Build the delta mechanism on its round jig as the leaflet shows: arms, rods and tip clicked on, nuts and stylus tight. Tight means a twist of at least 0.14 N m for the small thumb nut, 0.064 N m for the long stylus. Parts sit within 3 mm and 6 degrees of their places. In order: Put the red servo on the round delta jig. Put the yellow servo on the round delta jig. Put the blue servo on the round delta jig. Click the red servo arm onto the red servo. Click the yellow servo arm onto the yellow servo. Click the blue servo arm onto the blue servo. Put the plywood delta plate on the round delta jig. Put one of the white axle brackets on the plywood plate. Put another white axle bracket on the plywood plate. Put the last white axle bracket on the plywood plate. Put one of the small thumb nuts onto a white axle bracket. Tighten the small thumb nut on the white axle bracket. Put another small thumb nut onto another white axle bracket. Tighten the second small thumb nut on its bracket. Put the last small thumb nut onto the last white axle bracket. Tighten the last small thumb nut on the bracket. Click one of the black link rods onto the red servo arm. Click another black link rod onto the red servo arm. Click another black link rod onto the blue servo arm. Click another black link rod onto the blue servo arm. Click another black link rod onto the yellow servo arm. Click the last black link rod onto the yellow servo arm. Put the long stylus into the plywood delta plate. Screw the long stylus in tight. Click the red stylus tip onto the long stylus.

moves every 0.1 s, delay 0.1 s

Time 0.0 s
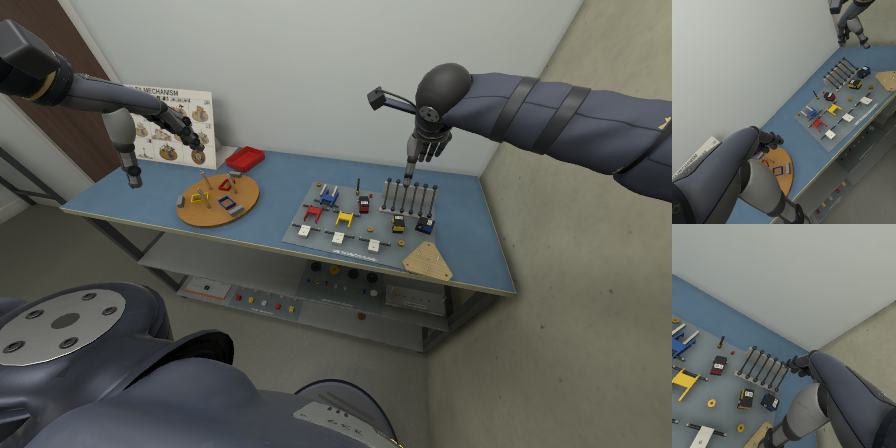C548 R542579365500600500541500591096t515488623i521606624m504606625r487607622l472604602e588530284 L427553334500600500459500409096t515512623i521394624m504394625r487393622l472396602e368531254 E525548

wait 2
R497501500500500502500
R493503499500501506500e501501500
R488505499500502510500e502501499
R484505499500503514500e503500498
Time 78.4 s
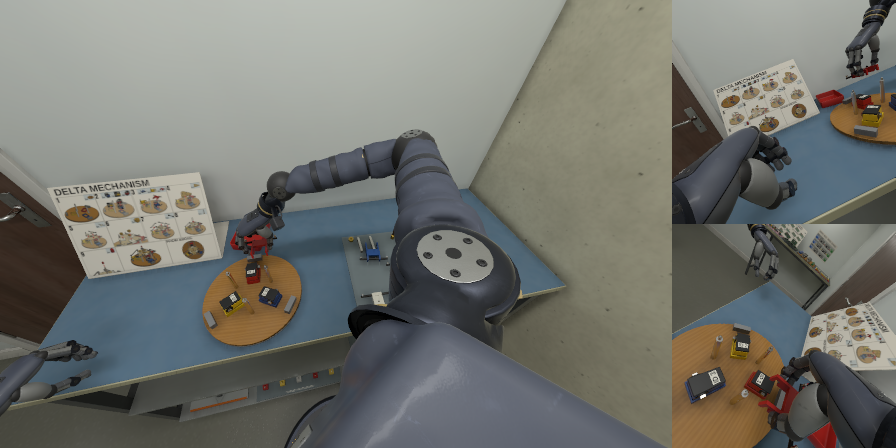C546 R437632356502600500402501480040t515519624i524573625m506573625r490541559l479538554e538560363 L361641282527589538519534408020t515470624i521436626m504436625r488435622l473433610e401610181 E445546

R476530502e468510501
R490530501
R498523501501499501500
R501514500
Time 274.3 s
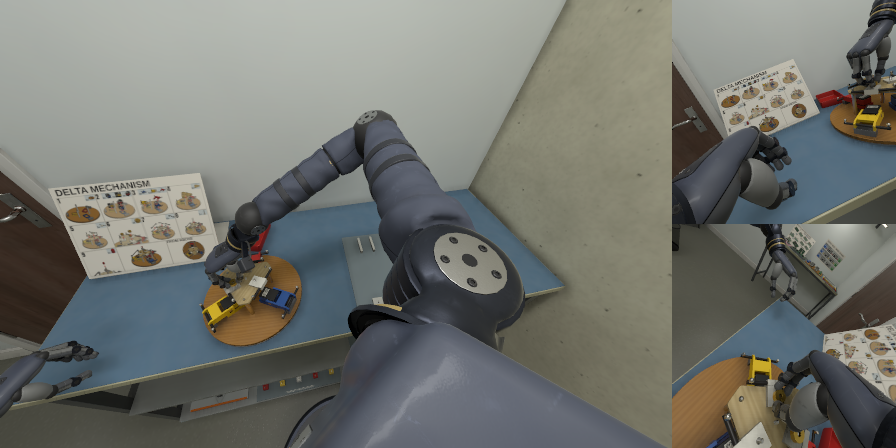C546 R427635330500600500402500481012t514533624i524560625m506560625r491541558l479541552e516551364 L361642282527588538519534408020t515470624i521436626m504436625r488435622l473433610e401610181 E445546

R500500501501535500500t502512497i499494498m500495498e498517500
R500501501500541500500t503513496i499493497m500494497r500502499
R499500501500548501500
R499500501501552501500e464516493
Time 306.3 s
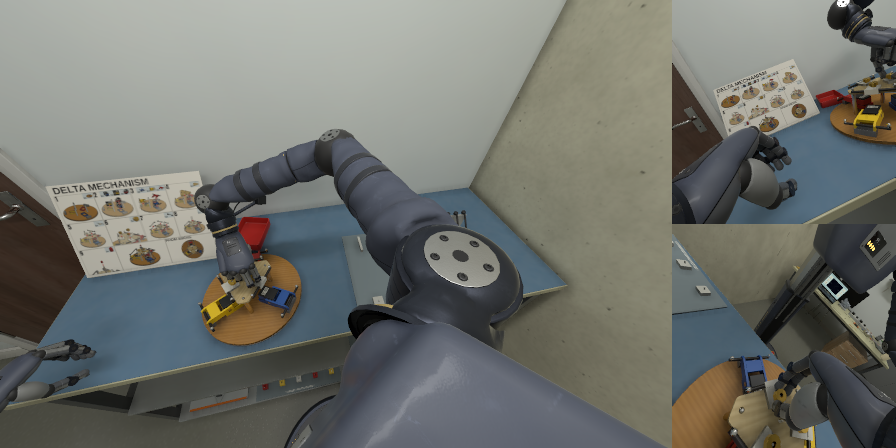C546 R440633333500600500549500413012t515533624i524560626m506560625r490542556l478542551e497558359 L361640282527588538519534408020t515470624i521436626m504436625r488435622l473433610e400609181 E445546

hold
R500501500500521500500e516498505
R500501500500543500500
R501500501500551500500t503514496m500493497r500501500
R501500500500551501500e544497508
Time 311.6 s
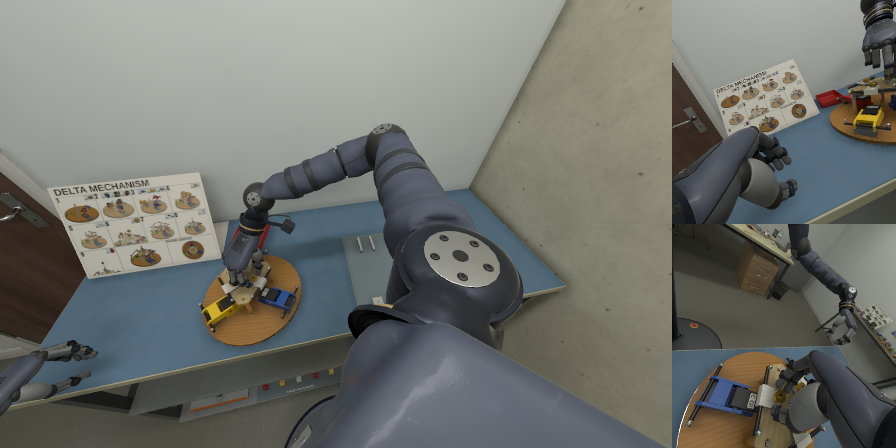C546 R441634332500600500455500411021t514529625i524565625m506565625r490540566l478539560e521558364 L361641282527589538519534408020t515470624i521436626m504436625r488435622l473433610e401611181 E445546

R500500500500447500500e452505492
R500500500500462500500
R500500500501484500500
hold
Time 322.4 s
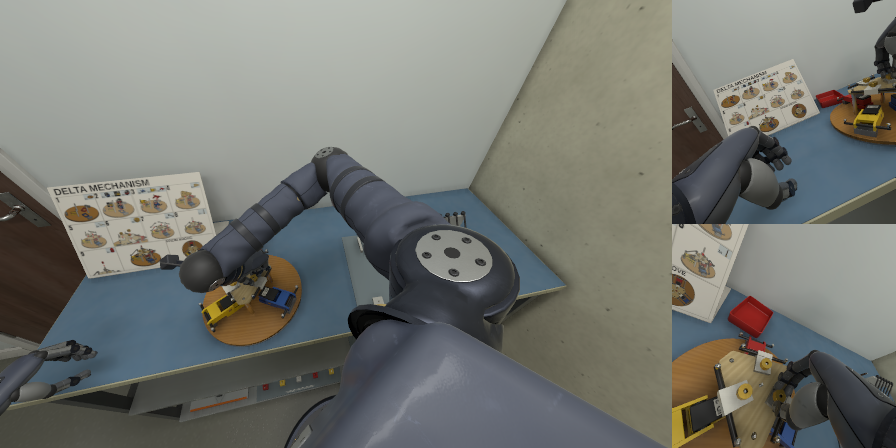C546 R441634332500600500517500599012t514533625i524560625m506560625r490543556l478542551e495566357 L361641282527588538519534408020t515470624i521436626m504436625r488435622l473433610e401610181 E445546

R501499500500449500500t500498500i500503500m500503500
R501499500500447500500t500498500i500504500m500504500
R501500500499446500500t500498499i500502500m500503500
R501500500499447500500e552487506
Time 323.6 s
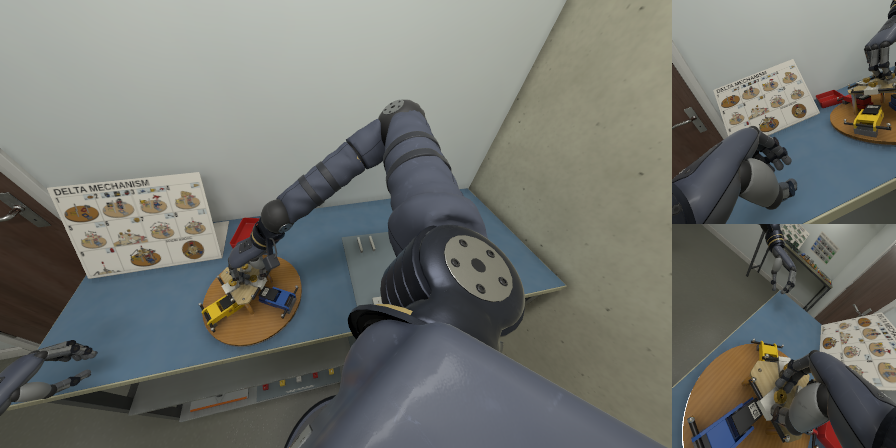C546 R441634332501600500403501477022t515528624i524565625m506565625r490540563l479540558e527544363 L361641282527588538519534408020t515470624i521436626m504436625r488435622l473433610e401610181 E445546

R500500500500480500500r500500502l500500501e503512502
R501501500499480500500
R501500500499477500500e504525502
R500500500500469500500e499532502
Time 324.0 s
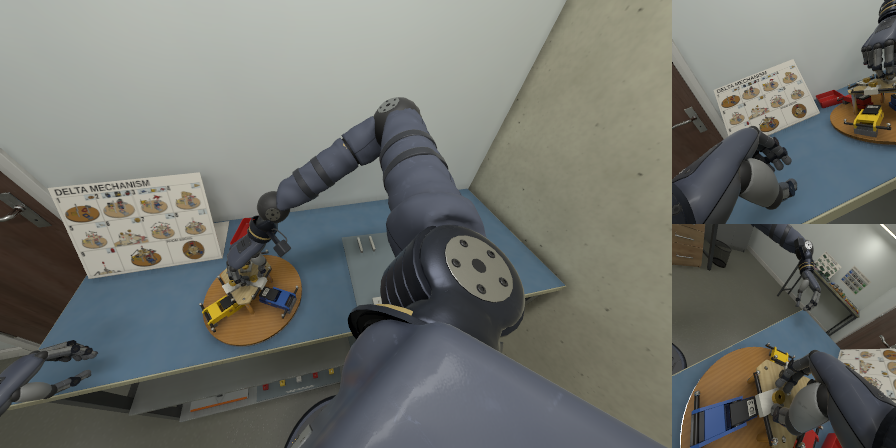C546 R440634333500600500414501449022t515528624i524565625m506565625r490540566l479539559e526546364 L361641282527588538519534408020t515470624i521436626m504436625r488435622l473433610e401610181 E445546

R500500499500461500500e489531500 Le499501499
R500500499500455500500
R499500500500450500500
R499500500500447500500e455507495
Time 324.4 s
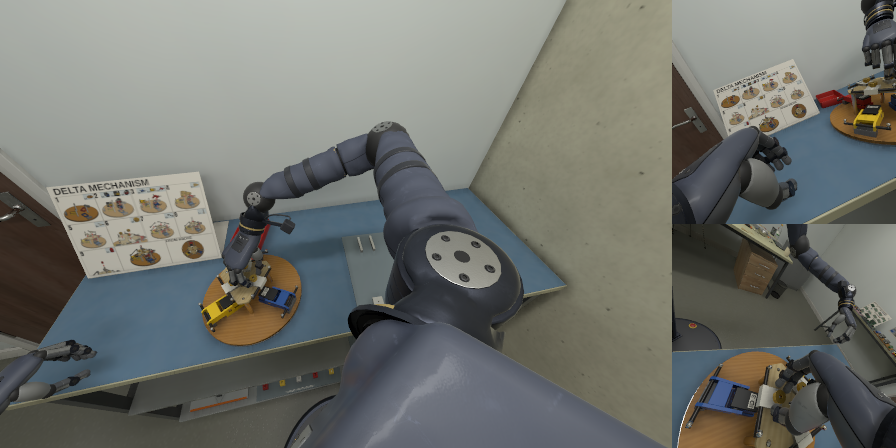C546 R441634332501600500453501412022t515528624i524565625m506565625r490540566l479539560e522557364 L361640282527589538519534408020t515470624i521436626m504436625r488435622l473433610e401610181 E445546

R500500499500447500500
R500499500500460500500
R500500500500481499500
hold
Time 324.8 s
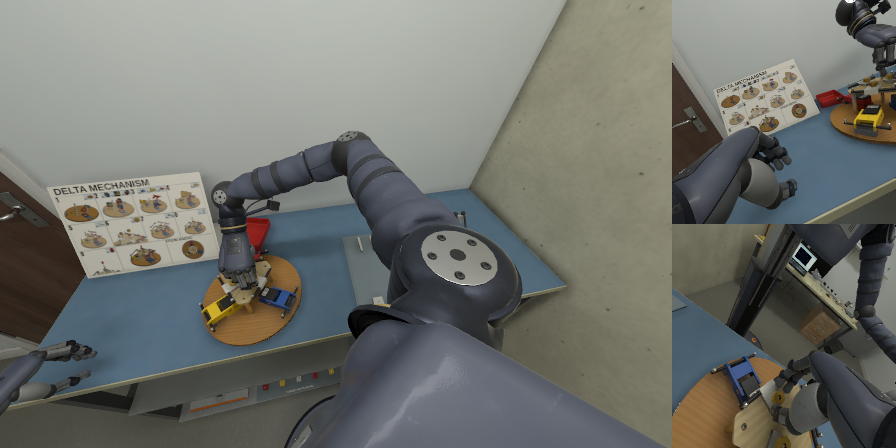C546 R441634332500600499523499403022t515528624i524565625m506565625r490540566l479539560e505561361 L361641282527588538519534408020t515470624i521436626m504436625r488435622l473433610e401610181 E445546

hold
hold
hold
Rt500504500i500496500m500495500
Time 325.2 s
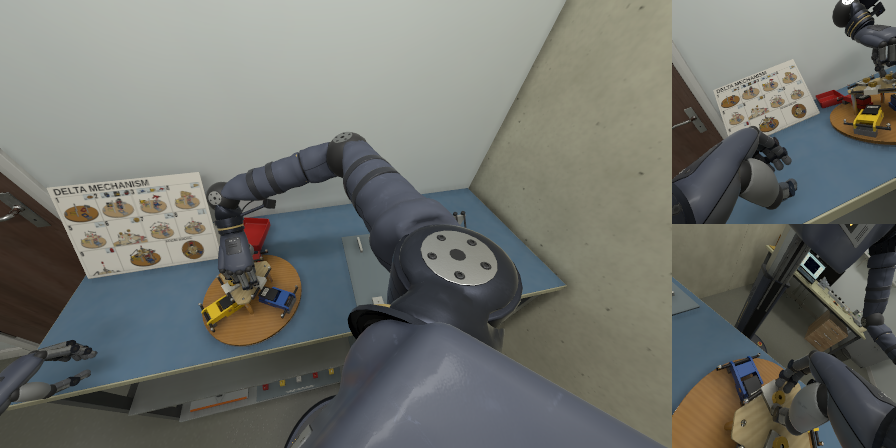C546 R440634332500600499527499404022t515528624i524565625m506565625r490540566l479539560e503561361 L360641282527589538519534408020t515470624i521436626m504436625r488435622l473433610e401610181 E445546

R500501500
Ri500495500m500494500
R501501500500504500500t500498500i500495500m500494500e503496501
R500501500501522500500t500498500i500495500m500499499e520495505
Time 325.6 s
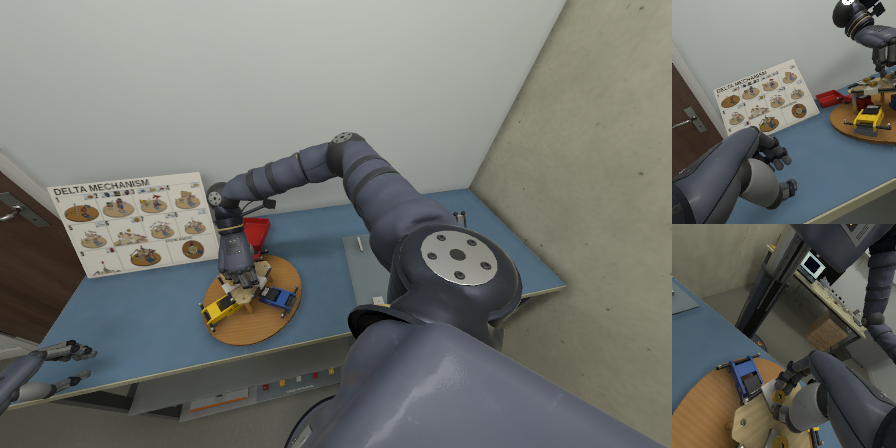C546 R440634332500600500526500404015t515530624i524561625m507560626r490540566l479539560e503561361 L361641282527588538519534408020t515470624i521436626m504436625r488435622l473433610e401610181 E445546

R500501500501542500500i500495500m500500499
R501500501500552500500t501504499i499499499m500497498e546497507
R501499502500553501500t501510498i498497498m499493498r500500498l500500498
R500500501500548501500t501515496i498495497m499491497r500500497l501500497e537490502
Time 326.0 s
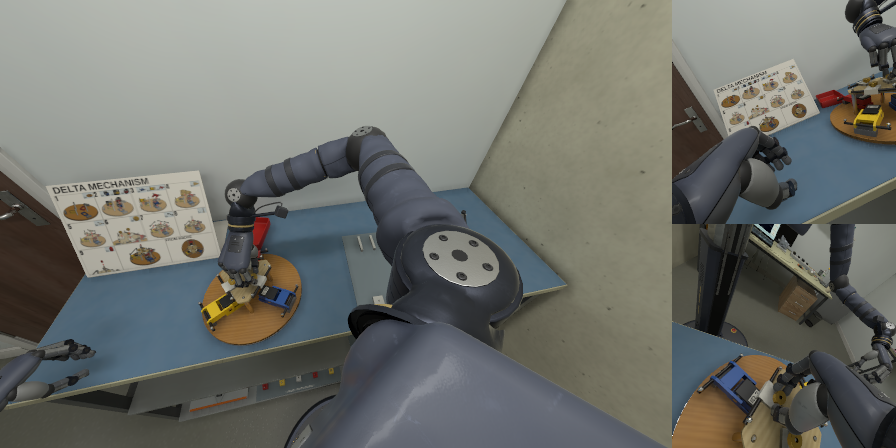C546 R441634332501600501475501403015t515529624i524558626m507560625r490540566l479539560e516559364 L361640282527588538519534408020t515470624i521436626m504436625r488435622l473433610e401610181 E445546

R499500501500543501500i499494498m499490496e527485501
R499500501500539501500r500500497l501501497
R500500501500534501500i499494498r500500497
R500500501500529501500l500500498
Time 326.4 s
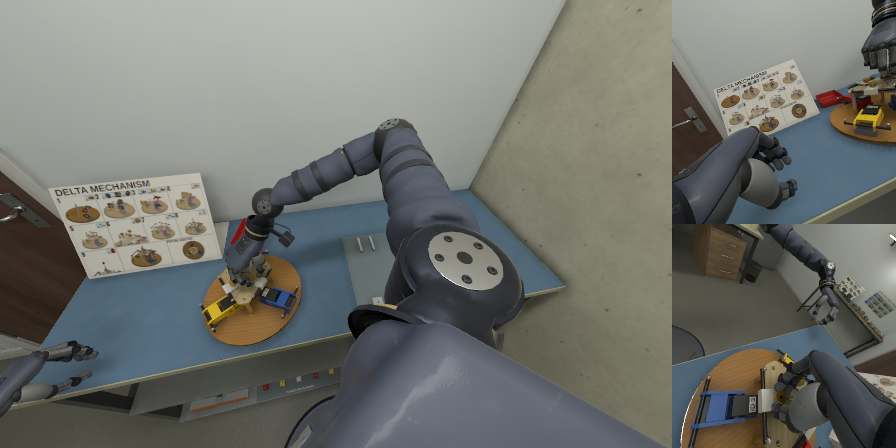C545 R441635332501600500421501438012t515532624i524558625m506559626r490540563l479540556e528554364 L361642282527588538519534408020t515470624i521436626m504436625r488435622l473433610e401610182 E445546

R500500501500527500500r500500497l500500498e509500500
R500500501500527500500
R500500501500529500500r500501497l500501498
R501500501500530500500
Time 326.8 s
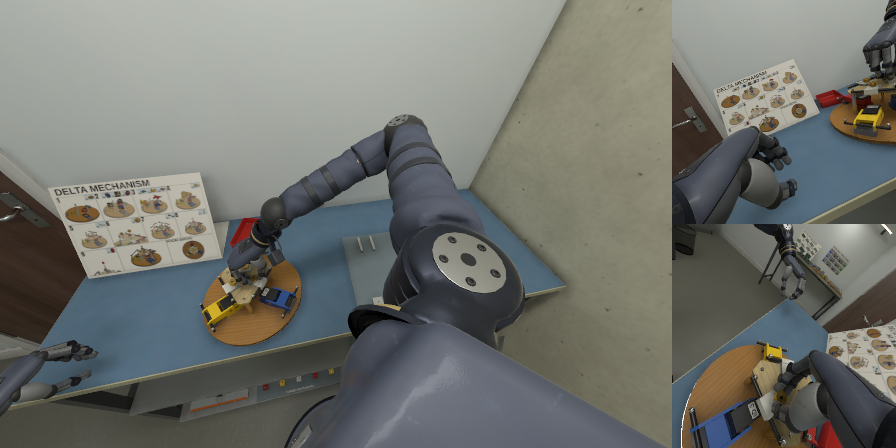C546 R441635332501600500403501476012t515532624i524558625m506559626r490540559l479540554e532554364 L361641282527588538519534408020t515470624i521436626m504436625r488435622l473433610e401610181 E445546

R501500501501531500500
R500500501501538500500m500490496r500501498l500501498
R500500501500546500500e475514500
R500500501500551500500
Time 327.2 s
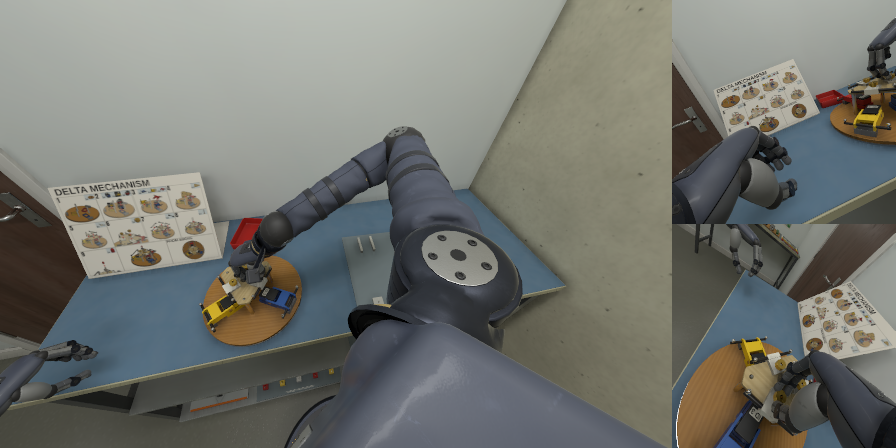C546 R441635332501600500403501524012t515532624i524558625m506559626r490541557l478541552e531560364 L361641282527588538519534408020t515470624i521436626m504436625r488435622l473433610e401610181 E445546

R500500500500553500500t499512497r499502499
R501500500501554500500e449516494
R501500500501554499500
R501500500500553499500e452517486
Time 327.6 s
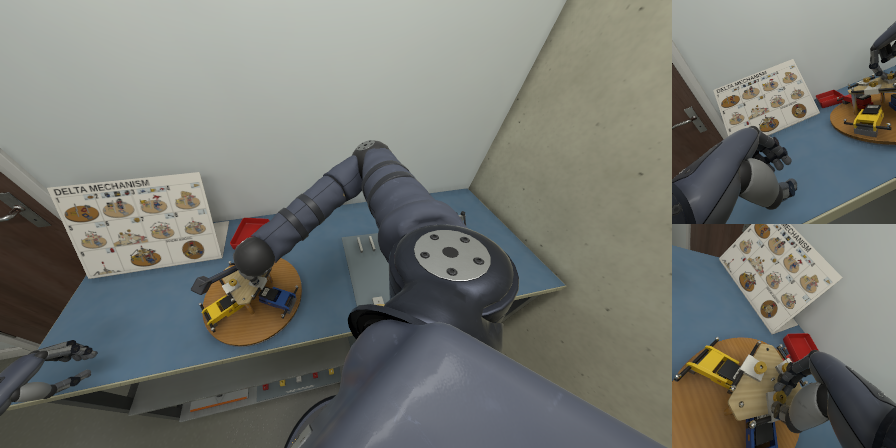C546 R440634332499600499448500585012t515531624i524557625m507559626r490543556l478542551e514566362 L361641282527589538519534408020t515470624i521436626m504436625r488435622l473433610e401610181 E445546

R501500499500552499500e455506486
R501500499501537499500e467497490
R501500499501516499500
R501500499500504499500
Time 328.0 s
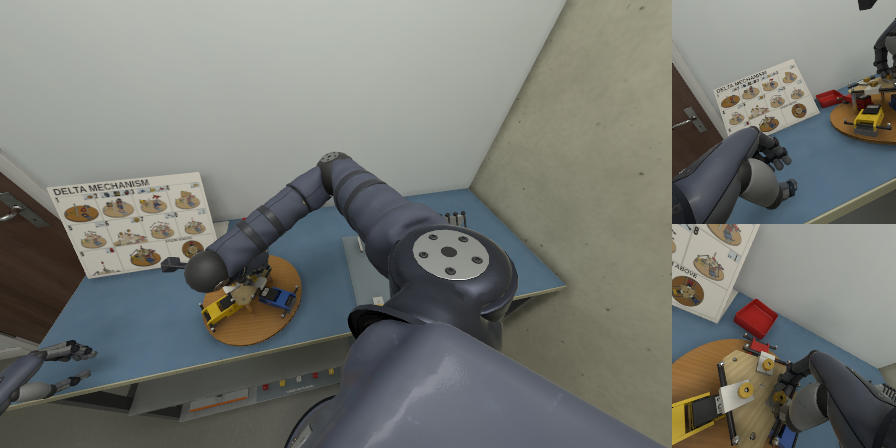C546 R440634332500600500516500599012t514531624i524557625m507559626r489543555l478542551e496570357 L361641282527589538519534408020t515470624i521436626m504436625r488435622l473433610e401610181 E445546

hold
Rt501512497i499496499m499491496
R501499499t500505499i499498500m499496499e500496501
R501498499500499500500t500499500i500501500m500501500e498491501
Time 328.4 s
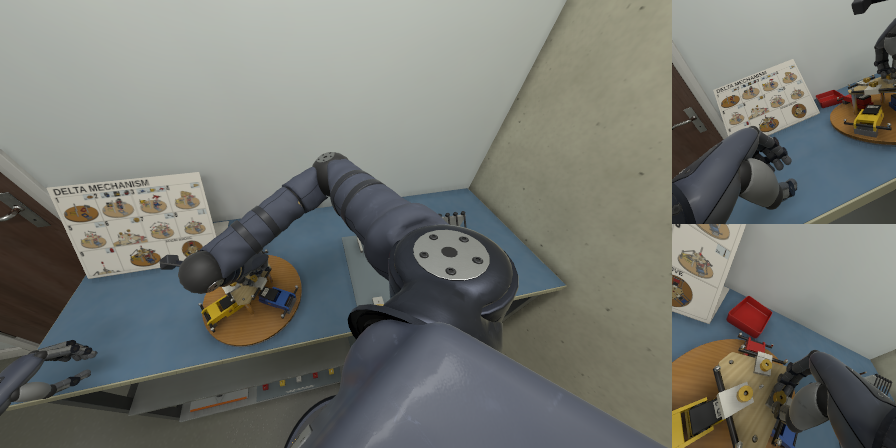C546 R440634332500600500520499598012t514531624i524557625m507560626r489543555l478542551e495570357 L361641282527589538519534408020t515470624i521436626m504436625r488435622l473433610e401610181 E445546

R501499500499484500500t500498500i500501500m500502500e506483505
R501499500499462500500t500497499i500502499m501503499
R501499500499450500500t500497500i500503500
R501499500500447500500m500502500
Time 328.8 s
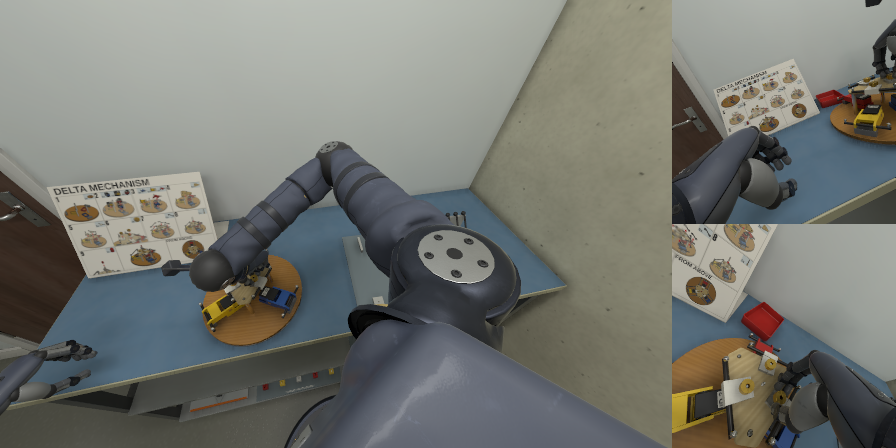C546 R441634332501600500493500600017t515529624i524559625m507562626r489543555l478542551e499564359 L361641282527588538519534408020t515470624i521436626m504436625r488435622l473433610e401610181 E445546

R501499500500446501500t499500500
R500500500499446501500t500501500i500502500m500503500r500499502l500499501e553486507
R500499500499448501500i500502500m500502500r501496503l501497503
R500499500500449501500i500502500r500499505l500499504e538484501
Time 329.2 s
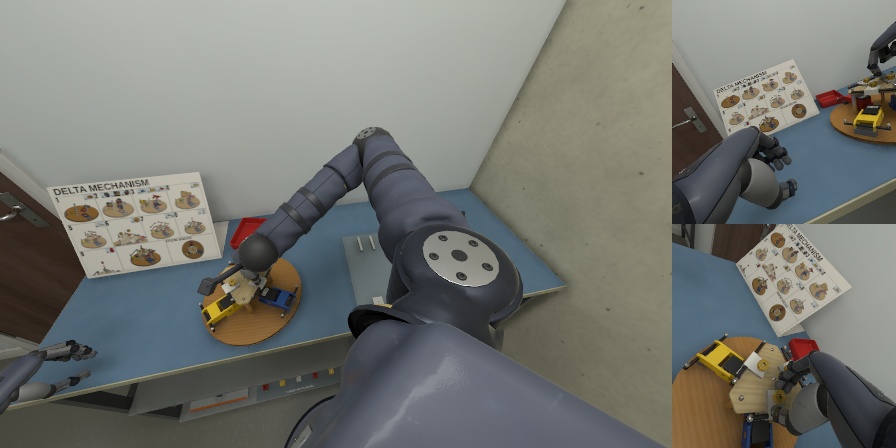C546 R440634332501600500424501565020t514528624i524562625m507564626r490543556l478542551e519558364 L360641282527588538519534408020t515470624i521436626m504436625r488435622l473433610e401610181 E445546

R501500500500454501500m499500499r500499504l501499503
R500499501499462501500r500500507l501500506
R499499501499468500500r500499505
R499499501499470500500r500500504e492476499
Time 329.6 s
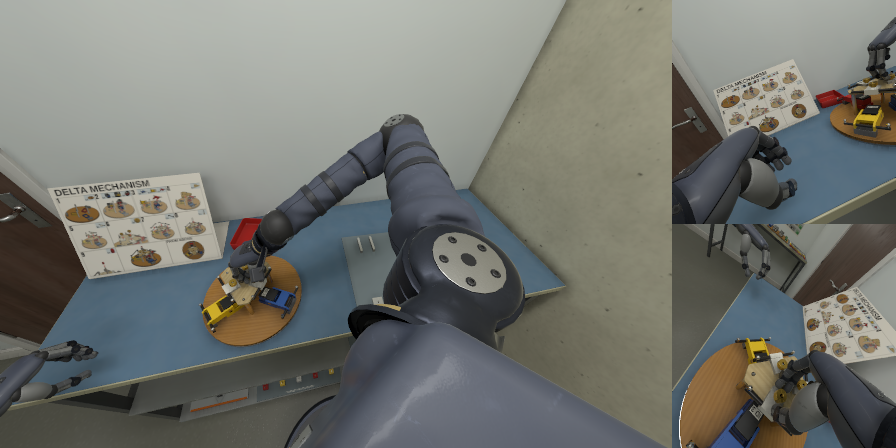C546 R441635332501600500400501503021t514528624i524564625m506565625r490541562l478539556e530552364 L360641282527588538519534408020t515470624i521436626m504436625r488435622l473433610e401610181 E445546

R499499501499474501500r500500502
R499499502500478501500e492489499
R499500501500479500500
R500500500500479500500e503515502
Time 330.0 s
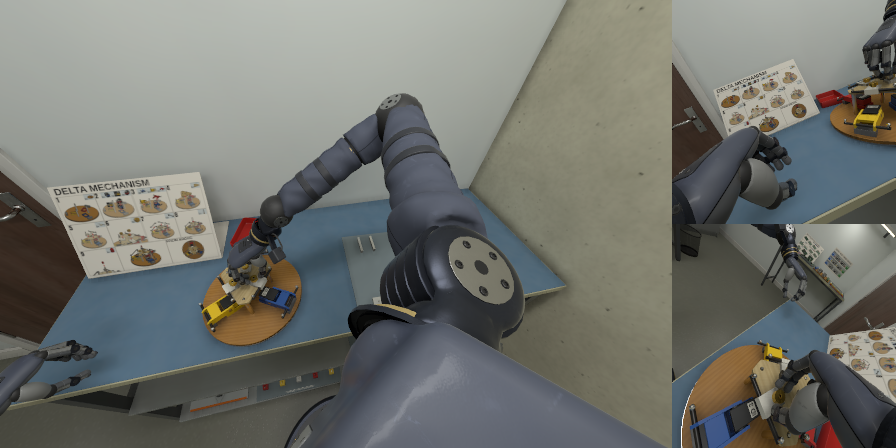C546 R441634332501600500406501465021t514529624i524564625m506565625r490540566l479539559e527544364 L361641282527588538519534408020t515470624i521436626m504436625r488435622l473433610e401610181 E445546

R500500500500478500500e505525502
R501501500500471500500e500530502
R500500500500462500500e491531500 Le499501499
R500499500499456500500
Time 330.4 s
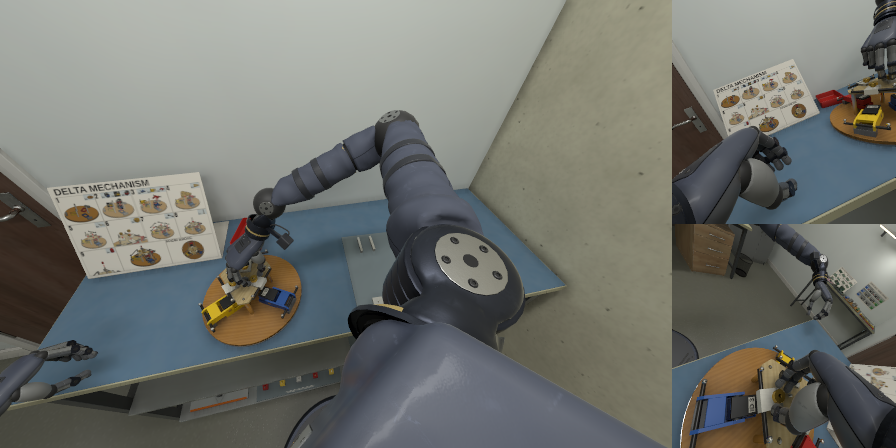C546 R440634332501600501425501434021t514529624i524564625m506565625r490540566l479539559e526553364 L361641282527589538519534408020t515470624i521436626m504436625r488435622l473433610e401610181 E445546

R500500499499451500500
R499500499500448500500e456507496
R499500500500446500500
R500500500500456500500e459502492
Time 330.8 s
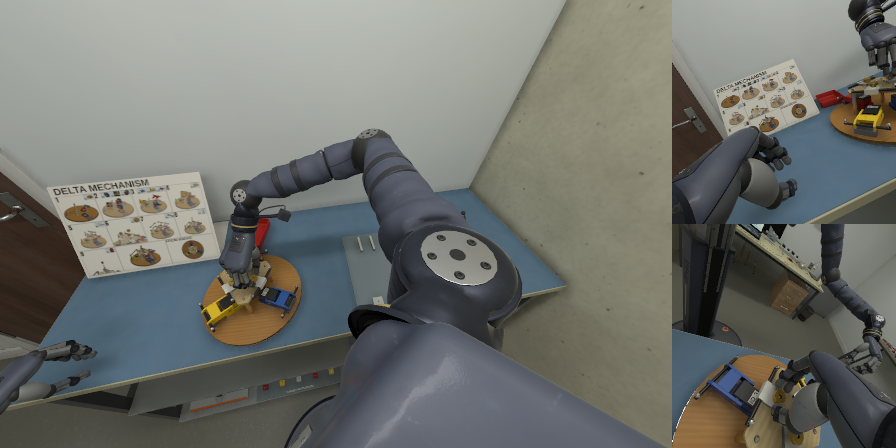C546 R440633332500600500486500401021t514529624i524564625m506565625r490540566l479539559e514560363 L361640282527589538519534408020t515470624i521436626m504436625r488435622l473433610e400610181 E445546

R500500500500477500500
hold
hold
hold
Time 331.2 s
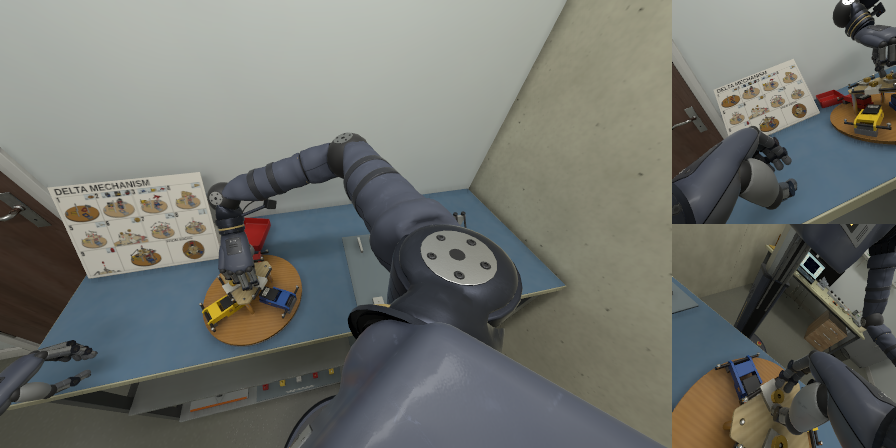C546 R441634332500600499526499404021t514529624i524564625m506565625r490540566l479539559e504561361 L361641282527588538519534408020t515470624i521436626m504436625r488435622l473433610e401610181 E445546

hold
R499500499501500500500t501503500i500497500m500497500
Rt501505500i500495500m500496500
R500500500501501500500m500496500
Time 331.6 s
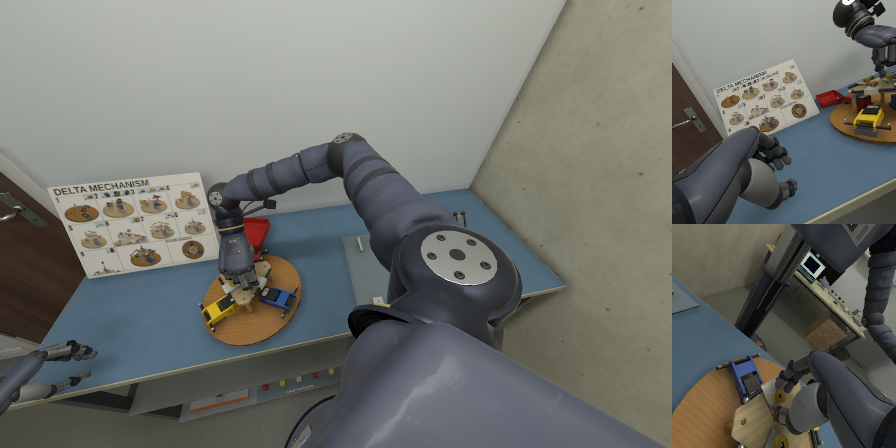C546 R440634332500600500526500404020t515529624i524564625m506565625r490540566l479539559e504561361 L361641282527588538519534408020t515470624i521436626m504436625r488435622l473433610e401610181 E445546

R500501500501504500500t500499500i500495500m500496500
R500501500500522500500i499500500m500496500
R500501500500542500500m500496501e537498507
R501500501500552500500m500496500 Le501502501
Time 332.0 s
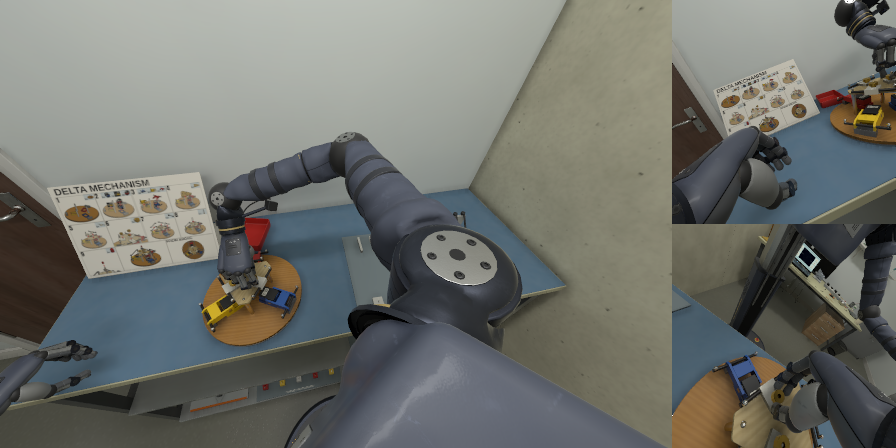C546 R440634332500600501513501401016t515529624i524560626m506560625r490540566l479539559e507561362 L361641282527588538519534408020t515470624i521436626m504436625r488435622l473433610e401610181 E445546

R501499501500553501500t500503499i500497499m500499499e544491505
R501500500500548501500t501508498i500494498m500497497r500500498l500500499
R500499500501543501500t501513497i499492498m500494497r500500497l500500497e527484501
R500500500501538501500t502514497m500492497
